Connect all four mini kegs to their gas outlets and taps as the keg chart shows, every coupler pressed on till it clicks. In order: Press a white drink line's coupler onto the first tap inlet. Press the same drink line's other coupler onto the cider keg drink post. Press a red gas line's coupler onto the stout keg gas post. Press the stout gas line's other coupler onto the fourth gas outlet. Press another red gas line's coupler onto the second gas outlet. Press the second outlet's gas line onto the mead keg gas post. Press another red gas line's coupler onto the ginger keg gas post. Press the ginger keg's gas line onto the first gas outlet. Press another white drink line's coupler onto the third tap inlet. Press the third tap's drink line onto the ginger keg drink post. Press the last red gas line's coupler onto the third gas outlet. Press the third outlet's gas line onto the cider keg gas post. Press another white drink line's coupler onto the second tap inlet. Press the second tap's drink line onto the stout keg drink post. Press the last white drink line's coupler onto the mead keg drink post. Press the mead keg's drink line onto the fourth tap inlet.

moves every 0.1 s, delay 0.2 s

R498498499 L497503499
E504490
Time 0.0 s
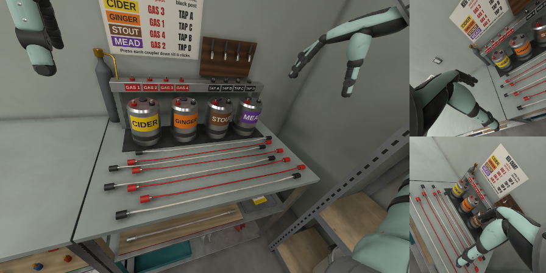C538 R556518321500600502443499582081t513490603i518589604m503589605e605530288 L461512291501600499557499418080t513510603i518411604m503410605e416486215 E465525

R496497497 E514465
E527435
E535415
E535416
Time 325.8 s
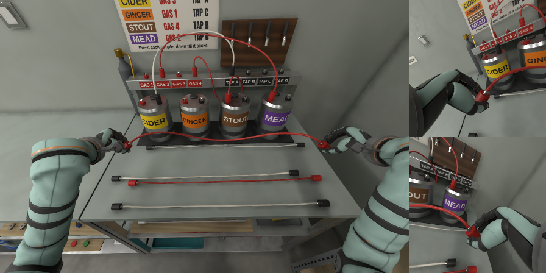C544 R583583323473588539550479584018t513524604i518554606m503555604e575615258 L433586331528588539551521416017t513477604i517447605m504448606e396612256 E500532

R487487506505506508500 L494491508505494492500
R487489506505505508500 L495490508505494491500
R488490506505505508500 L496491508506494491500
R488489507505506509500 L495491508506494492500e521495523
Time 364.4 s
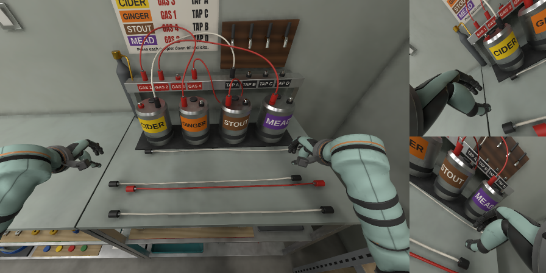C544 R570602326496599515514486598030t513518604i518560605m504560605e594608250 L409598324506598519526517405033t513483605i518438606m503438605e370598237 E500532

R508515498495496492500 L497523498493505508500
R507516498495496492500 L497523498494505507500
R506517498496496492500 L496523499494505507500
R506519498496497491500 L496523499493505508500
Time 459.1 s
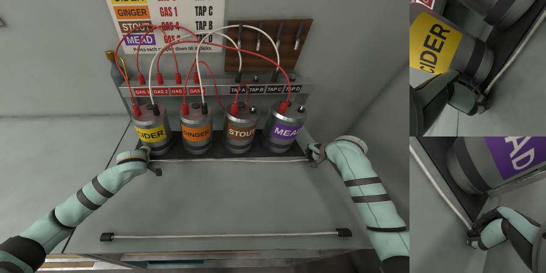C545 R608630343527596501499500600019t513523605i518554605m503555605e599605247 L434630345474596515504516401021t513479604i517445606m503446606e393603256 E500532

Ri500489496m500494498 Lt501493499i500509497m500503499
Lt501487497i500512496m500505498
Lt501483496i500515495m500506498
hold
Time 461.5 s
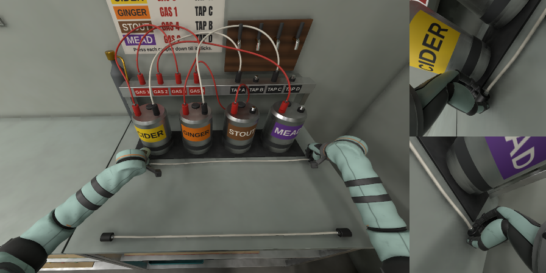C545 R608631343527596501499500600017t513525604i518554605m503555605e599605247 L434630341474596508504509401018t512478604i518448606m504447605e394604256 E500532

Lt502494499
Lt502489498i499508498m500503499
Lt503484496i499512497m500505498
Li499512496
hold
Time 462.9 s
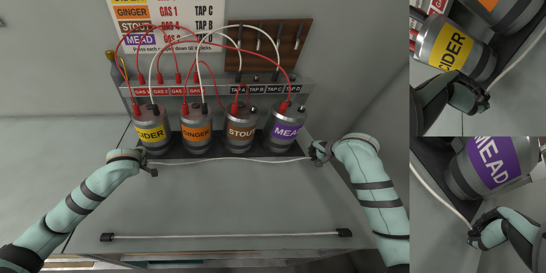C545 R603619337521598504502495600018t512525604i518554605m504555605e600605244 L435620336481598511508512401018t513478604i518448606m503448605e392604253 E500532

R487480494505505508500t502514496i499491498 L499482493504495491500t501487497i500510497m500503499
R489482494506505509500 L499484492505495491500t501488497
R489484494505506509500 L499485493505495491500t501489497i500508497
R489484495505506508500e491503507 L499485495505495491500
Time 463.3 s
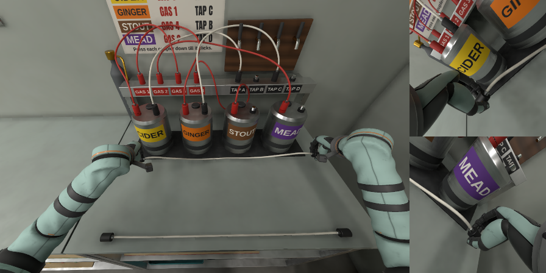C545 R598610335510599510511489599018t512524604i518554605m504555605e599606244 L436611333492598516517517403018t513478604i518448606m503448605e393606251 E500532

R489484496505506508500 L499485495505495490500
R489485496505506509500 L499486495505495490500i499508498
R489485495506505509500 L499487496505495491500
R490485495506505509500 L499487497505495491500e513501514
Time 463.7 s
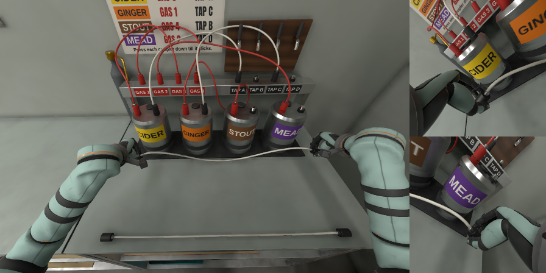C545 R593604334498598518523483596018t513524604i518554606m504555605e596609245 L437604331505597524527522406018t513479604i518448606m503448605e395608250 E500532

R491486495505506509500 L499487497505495491500
R490486495505506508500 L498488497505495491500
R490486494505506508500 L498488496505495491500
R490487494505505509500 L498487496505495491500
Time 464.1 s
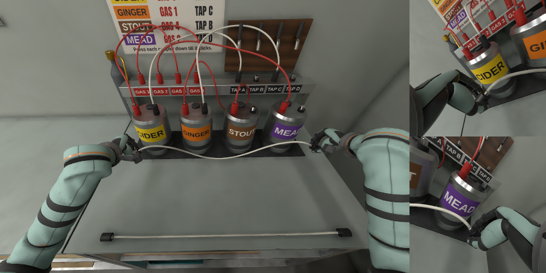C545 R589597333486595527534479592018t513524604i518554606m504555605e594610245 L438597331516593532537524410018t513478604i518448606m503448605e396610249 E500532

R490487495506505509500 L498487497505495491500
R490486495506506508500 L498488497505495490500
R490486496505506508500 L498488498505495490500
R489486496505505509500 L498489498505495491500
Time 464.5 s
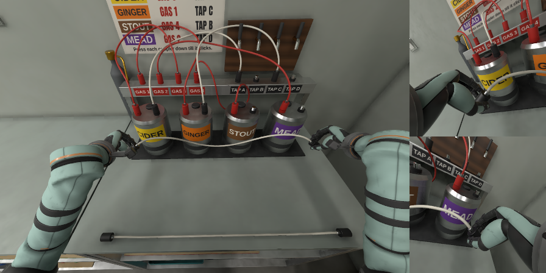C545 R585592331477590537544476586018t513524604i518554606m504555605e590612245 L438591330525588540547525415018t513478604i518448606m503448605e399612249 E500532

R490485496505505509500 L498489498505495491500
R490484495505506508500 L498489498505496491500
R489484496506506508500 L497488498505496491500e512498514
R487484497506505509500 L496488498505495490500
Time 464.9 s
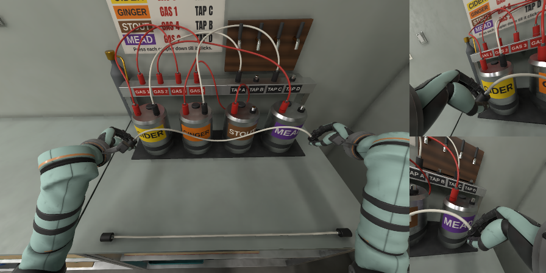C545 R581585331469583546555476580018t513524604i518554606m504555605e586614248 L438585330534580549556524421018t513478604i518448606m503448605e403614249 E500532

R486485498505505509500 L496489499505495490500
R486485498505506508500 L497489500505495491500
R486485499505506508500 L497489500505495491500
R485485499505505509500 L497489499505495491500
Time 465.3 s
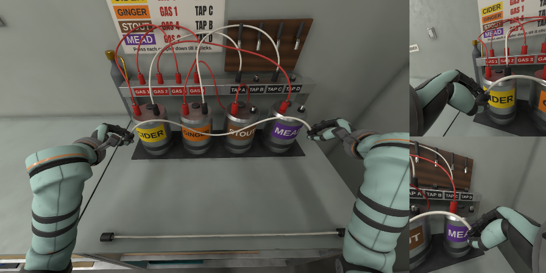C545 R577578331463574556565477572018t513524604i518554606m504555605e580615251 L438579330541571557565521427018t513478604i518448606m503448605e406615250 E500532

R485486499505505509500t503514496m500496499 L496489499505495491500
R485486499506505508500e486501506 L496490500505495490500m501502499
R485486500506506508500 L496490500505495490500
R485486501505506508500 L496489500505495491500
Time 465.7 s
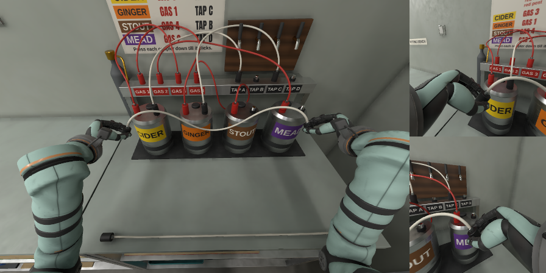C545 R571572331459564565574481565018t513524604i518554606m504555605e571615256 L438574331545561566573517434018t513478604i518448606m503448605e410616251 E500532

R486485502505505508500 L495489501505495491500e511495513
R487485503506505508500 L495489501505495491500
R485485503506506508500e503497503 L495490500505495491500
R484486503505506509500e509496504 L496491500505496490500
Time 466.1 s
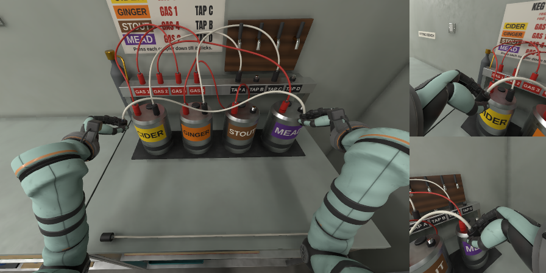C545 R566566333458553574581486556018t514524604i518554606m504555605e563615260 L437569332547549573580511441018t513478604i518448606m504447605e413616253 E500532

R485487503505505509500 L495491501505496490500
R485487503506505508500e508497503 L494491502505495491500
R485488503505505507500e515497502 L495493502505495492500
R487491502504504506500 L496494501504496493500
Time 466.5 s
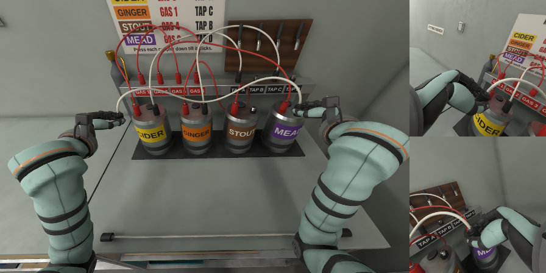C545 R560559336458540582588493548018t514525604i518554606m504555605e560613263 L436564333548536580585504447018t513478604i518448606m504447605e417616254 E500532

R490493501503503504500 L497495500503498495500
R493496500502501502500 L497497500502498497500
R495498499501500501500 L497498499501499498500
Rt500514496i500490497
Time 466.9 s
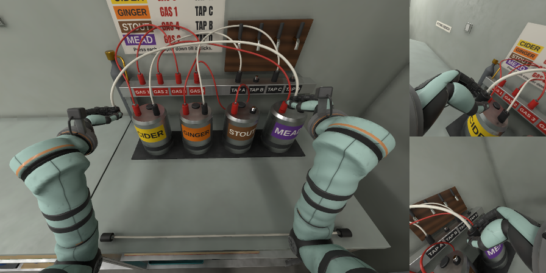C545 R556555337461532586591498542017t514525604i518554606m504555605e558612265 L435561334546528584588499452018t513478604i518448606m504447605e419617255 E500532

hold
hold
hold
hold
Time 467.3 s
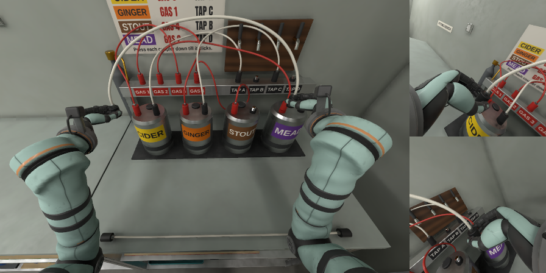C545 R556555337460531586591499542017t513525604i518554606m504555605e558612265 L435561334546527584588499452018t513478604i518448606m504447605e420617255 E500532

L498501499
hold
R496499498 Lt502489497m500502500
hold
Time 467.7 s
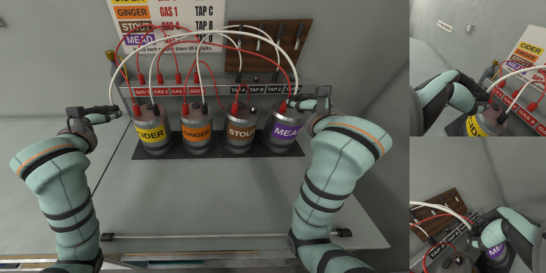C545 R556555337460531586591498542017t513525604i519554606m504555605e558612265 L435561335546527584588499452018t513478604i518448606m504447605e420617255 E500532

hold
hold
hold
B500499500
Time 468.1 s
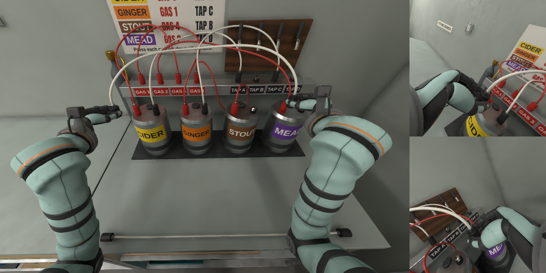C545 R556555337460531586591498542017t513525604i519554606m504555605e558612265 L435561335546527584588499452018t513478604i518448606m504447605e420617255 E500532

B501490500
B503475501
B505462503
R506502498t502513496 B508455505
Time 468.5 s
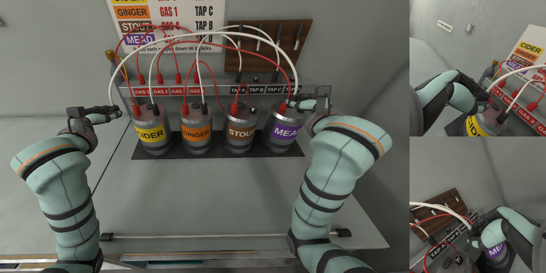C545 R557555337461532586591498542017t513525604i519554606m504555605e562612264 L436561335547527584588498452018t513478604i518448606m504447605e424617255 E500532

B508457504
B504468502
R490497500500500499500 B501487500
hold
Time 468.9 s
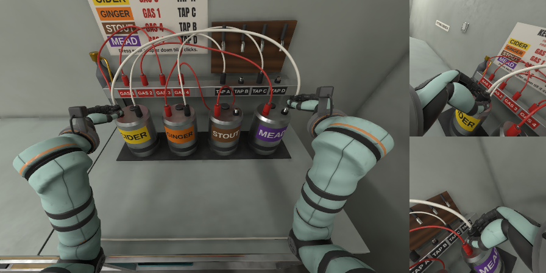C545 R556556338460531586591499542017t513525604i519554606m504555605e559611266 L435560335546527584588499452018t513478604i518448606m504447605e420616256 E500532

hold
hold
hold
hold
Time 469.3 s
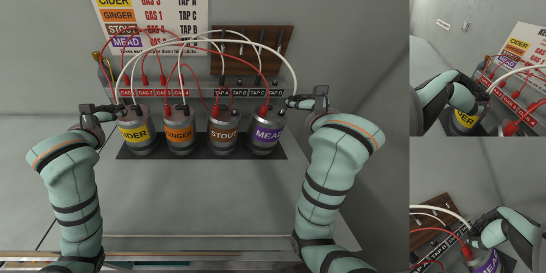C544 R560556342461532586591498542017t513525604i519554606m504555605e566612268 L439562339547527584588498452018t513478604i518448606m504447605e426616261 E500532

hold
hold
hold
hold
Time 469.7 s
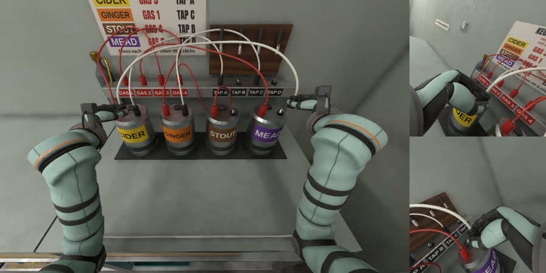C544 R560556342461532586591498542017t513525604i519554606m504555605e565612268 L439561339547527584588499452018t513478604i518448606m504447605e425616261 E500532

hold
R499498498
L499499499
hold
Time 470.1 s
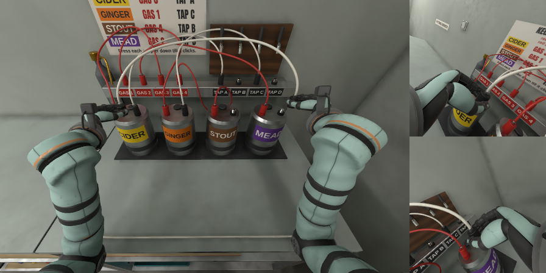C544 R560556341461532586591498542017t513525604i519554606m504555605e565612268 L439561339547527584588499452018t513478604i518448606m504447605e425616261 E500532

hold
R495498498t502515496i499489496 L500498499
R490498498501501500500e503500500 L501498499
R484498498502503500500e506498501 L503498499
R479498499502504501500e505497503 L504497499
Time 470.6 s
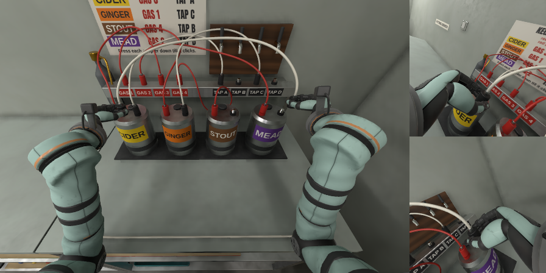C544 R558556341461531586591498542017t513524604i518553606m504555605e564612268 L439561339546527584588499452018t513478604i518448606m504447605e425616261 E500532

R476498501502504501500e503495505 L505497500
R474498501502504501500e497496506 L506498500
R474498503502504501500 L507498500
R475498505502504501500 L507498500
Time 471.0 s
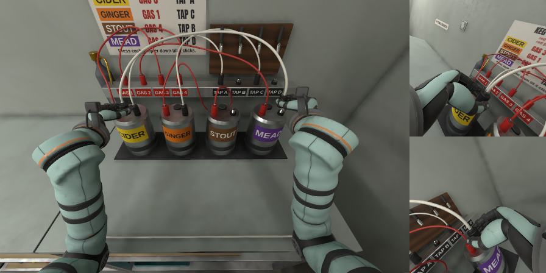C544 R550556342466528590593498536017t513524605i518553605m504555605e564611270 L441561339546527584588499452018t513478604i518448606m504447605e427616262 E500532

R477499507503505501500 L506498500
R480499509503505501500e493494506 L506498500
R483499511502503501500 L507498500e500497504
R486498512501502501500 L507498501
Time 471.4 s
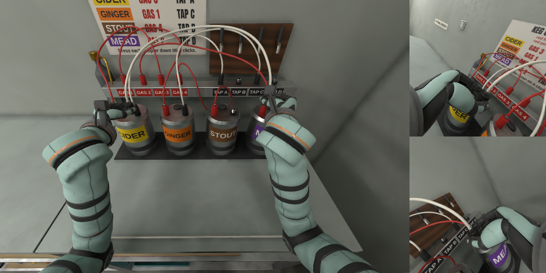C544 R540556345473524593596499528017t513524605i518553605m504555605e557609272 L445560340546527584588499452018t513478604i518448606m504447605e430615263 E500532

R488498514 L506498501e495496505
R489498517 L506499500
R489498519 L506499499e497497504
R489498520 L507499500
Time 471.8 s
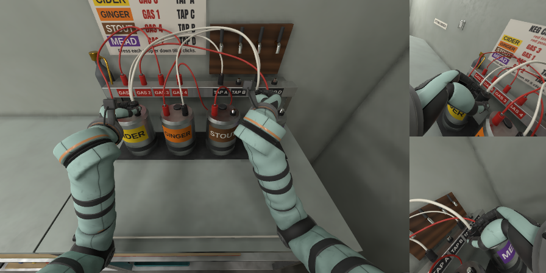C544 R534556352475523594597499526017t513524605i518553605m504555605e555606276 L448560341546527584588499452018t513478604i518448606m504447605e429614264 E500532

R490498521499500500500 L507499501
R490498522e501485512 L508499500
R490499522 L507499500
R492500521 L507499501
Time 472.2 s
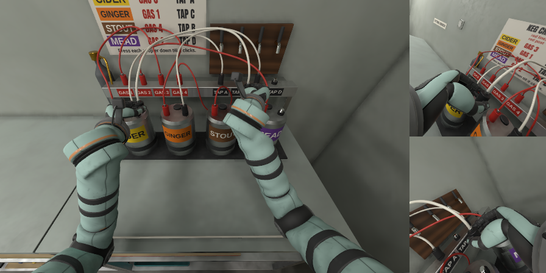C544 R530555362475524594597500525017t514524605i518553605m504555605e553600281 L452561341546527584588499452018t513478604i518448606m504447605e430613265 E500532

R495500521 L507500500
R498499521 L506501499
R500498521e506486511 L506500500
R501498521 L505500500
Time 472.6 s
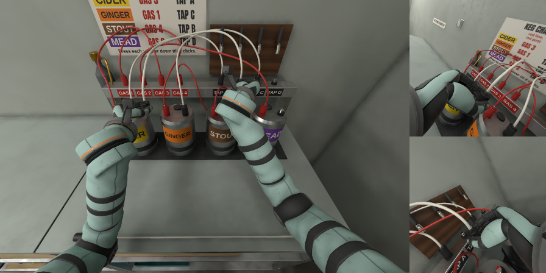C544 R527556372476524594597500525017t514524605i518553605m504555605e552595285 L455561342546527584588499452018t513478604i518448606m504447605e432614266 E500532

R503499521 L504500500502500499500
R503500521 L504500500503501499500
R503500521 L505500500503501499500
R504499521 L505500500
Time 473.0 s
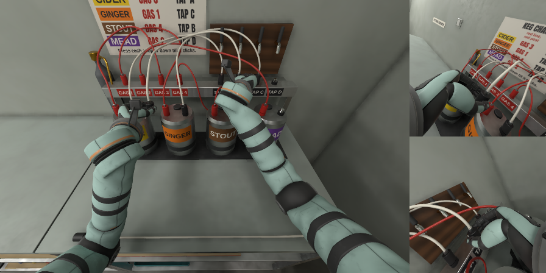C544 R528557383475524594597500525017t513524605i518553605m504555605e554589288 L458562342547525585588499452018t513478604i518448606m504447605e432614265 E500532

R505500521 L504500500502500499500
R505501520 L504500500503501498500e493499501
R505501518e495488506 L503500500503501499500
R506501516 L501499499502500499500
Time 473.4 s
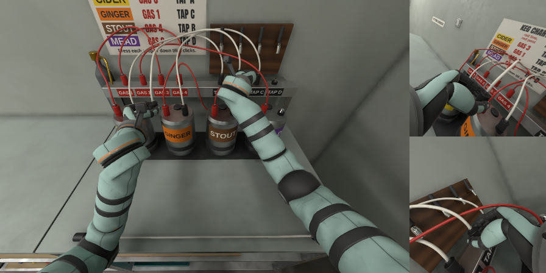C544 R530557393475524594597500525017t513525605i518553605m504555605e554583292 L461562343548522585587499451018t514478604i518448606m504447605e431614265 E500532

R505501511 L501499499502500499500
R504500507t501516495m500495499 L501499499
R501498503
hold
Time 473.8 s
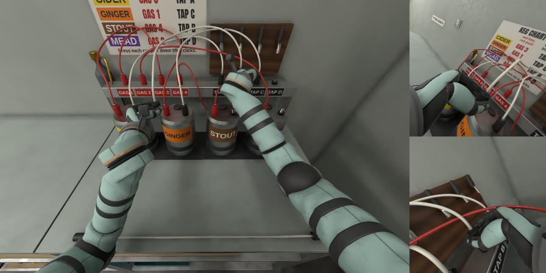C544 R533559400475524594597500526017t513525605i518553605m504554605e553579293 L462562343548518586587500451018t514478604i518448606m504447605e430614264 E500532

hold
hold
hold
R500498499 L499497498
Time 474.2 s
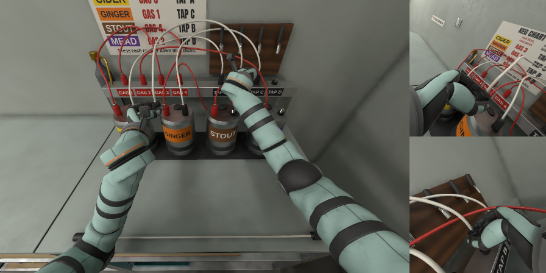C544 R533559401475524594597500526017t513525605i518553605m504554605e553579293 L462562343548518586587500451018t514478604i518448606m504447605e430614264 E500532

hold
hold
L499498499
R499498498498500500500
